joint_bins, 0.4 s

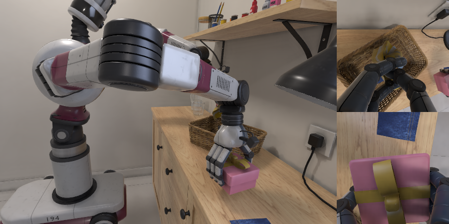R joints 124 58 56 95 91 78 26, 581 -427 72, 2 -17 -98, -99 -14 0, 88, tips 0 -56 144, 23 52 146, 0 50 146, -23 50 147. L joints 136 -4 48 69 -49 -37 137, 711 -106 213, 42 -35 -84, -23 -93 27, 0, tips 0 -7 140, 23 15 139, 0 -19 153, -23 15 139. Torso joints 150. Camera 289 -844 391, 22 93 -28, 98 -22 3

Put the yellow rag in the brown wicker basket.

118 126 124 126 123 116 131 149 128 128 128 128 128 128 128 128 128 128 128 128 128 128 128 128 128 128 128 0 128 128 128 128 128 128 128 128 128 128 128 128 128
